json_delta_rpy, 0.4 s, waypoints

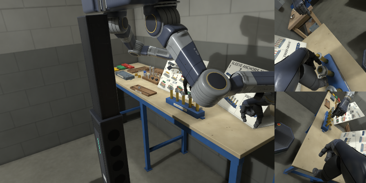R 376 -406 144, 0 0 -100, 14 99 0, 23, tips 16 20 124, 15 73 125, 7 43 74, -10 41 66, -21 39 60. L 432 18 123, 0 1 -100, -2 100 1, 26, tips 15 -19 124, 15 -75 126, 7 -44 74, -10 -41 66, -21 -40 59. Base. Camera -358 -833 595, 42 83 -35, 87 -48 -8

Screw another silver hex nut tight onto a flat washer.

{"right": {"position": {"x": 0.2, "y": 0.2, "z": -0.3}, "rotation": {"roll": -0.1, "pitch": 0.0, "yaw": 0.0}, "grip": 0.23, "thumb": {"thumb_x": 0.1, "thumb_y": 0.0, "thumb_z": 0.0}, "index": {"index_x": 1.2, "index_y": -0.5, "index_z": 0.0}, "middle": {"middle_x": 0.0, "middle_y": 0.0, "middle_z": 0.1}, "ring": {"ring_x": -0.1, "ring_y": -0.9, "ring_z": -0.6}, "little": {"little_x": 0.1, "little_y": 0.0, "little_z": 0.0}}, "left": {"position": {"x": -0.2, "y": -1.4, "z": 0.1}, "rotation": {"roll": -0.1, "pitch": -0.1, "yaw": 36.4}, "grip": 0.26, "thumb": {"thumb_x": 0.1, "thumb_y": 0.0, "thumb_z": 0.0}, "index": {"index_x": 0.0, "index_y": 0.2, "index_z": 0.0}, "middle": {"middle_x": 0.0, "middle_y": 0.0, "middle_z": 0.1}, "little": {"little_x": -0.6, "little_y": 0.0, "little_z": -0.6}}, "base": {"forward": 0.1, "left": 0.3, "turn_left": 0.0}}
